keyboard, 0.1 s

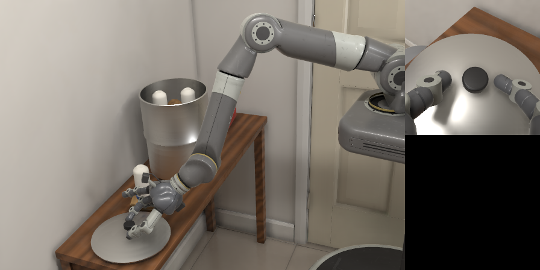R -271 926 1220, -79 60 -13, -16 0 99, 55, tips 0 -39 176, 30 119 162, 0 39 178, -30 119 162. Base. Camera 1640, -3 47 88, 100 7 0

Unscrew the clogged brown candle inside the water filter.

> d4 r5 w1
